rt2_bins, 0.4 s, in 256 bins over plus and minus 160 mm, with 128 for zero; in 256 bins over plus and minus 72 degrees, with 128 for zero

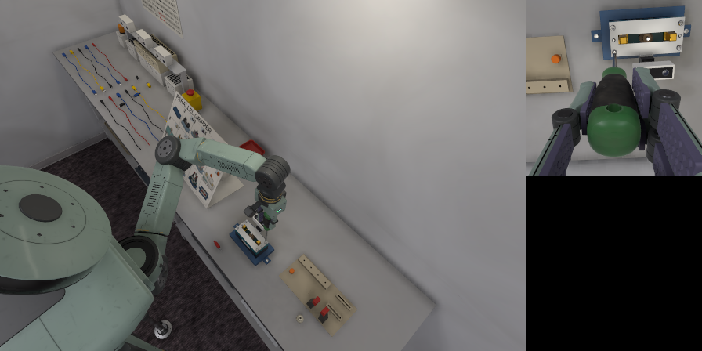R 589 -146 247, 0 0 -100, 17 99 0, 30. Base. Camera 232 -424 1094, 45 39 -81, 68 -73 3

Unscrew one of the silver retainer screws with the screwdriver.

0 128 128 128 128 128 128 254 128 128 128
